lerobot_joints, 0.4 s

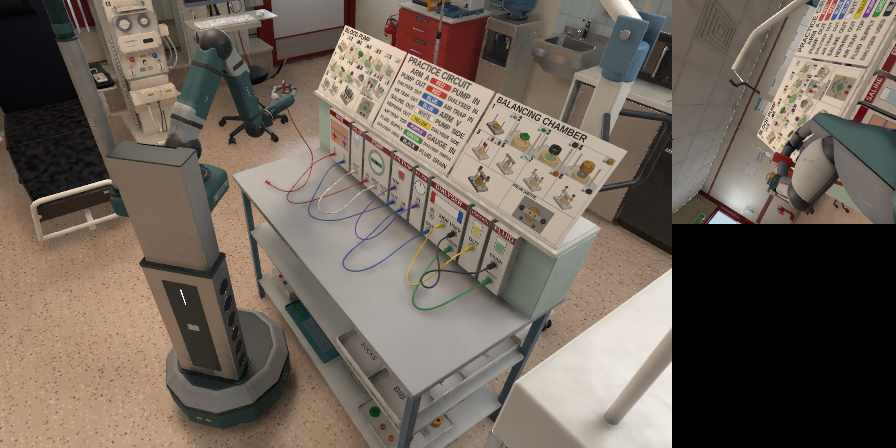R joints 22 31 135 -93 103, 577 -175 1277, 89 27 35, 29 -96 0, 1, tips 17 35 105, 19 56 108, 7 46 63. Torso joints 772. Base. Camera -1048 -768 1978, 75 18 -64, 23 -97 0
{"j1.pos": 21.8, "j2.pos": 30.9, "j3.pos": 135.4, "j4.pos": -92.6, "j5.pos": 103.0, "grip.pos": 1, "thumb_x.pos": 17.2, "thumb_y.pos": 35.1, "thumb_z.pos": 105.3, "index_x.pos": 18.8, "index_y.pos": 56.2, "index_z.pos": 107.9, "middle_x.pos": 6.6, "middle_y.pos": 45.6, "middle_z.pos": 62.7, "t1.pos": 771.5, "forward.pos": 0.0, "left.pos": 0.0, "turn_left.pos": 0.0}

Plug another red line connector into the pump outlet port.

{"j1.pos": 22.0, "j2.pos": 24.8, "j3.pos": 134.3, "j4.pos": -90.6, "j5.pos": 107.6, "grip.pos": 0, "thumb_x.pos": 19.7, "thumb_y.pos": 50.1, "thumb_z.pos": 97.4, "index_x.pos": 22.3, "index_y.pos": 41.2, "index_z.pos": 98.4, "middle_x.pos": 6.6, "middle_y.pos": 45.6, "middle_z.pos": 62.8, "t1.pos": 771.5, "forward.pos": 0.0, "left.pos": 0.0, "turn_left.pos": 0.0}
